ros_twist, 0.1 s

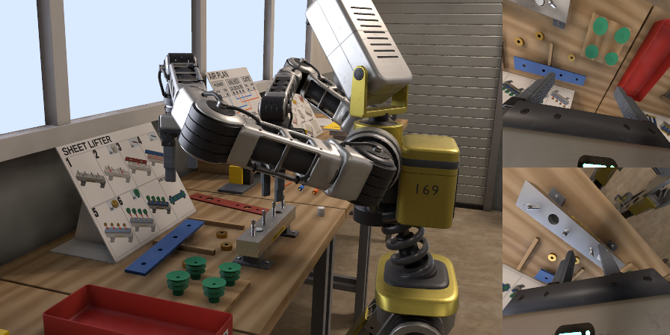R 283 -66 148, -1 -1 -100, -75 66 0, 44. L 430 151 248, 0 0 -100, 0 100 0, 110. Base. Camera -4 1193 526, 25 -94 -24, -96 -27 2

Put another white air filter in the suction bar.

right_twist: {linear: {x: -0.071, y: -0.268, z: -0.006}, angular: {x: -0.13, y: 0.15, z: -1.21}}
right_gripper: {position: 0.044}
left_twist: {linear: {x: 0.000, y: 0.000, z: 0.000}, angular: {x: 0.00, y: 0.00, z: 0.00}}
left_gripper: {position: 0.110}
cmd_vel: {linear: {x: 0.000, y: 0.000}, angular: {z: 0.00}}
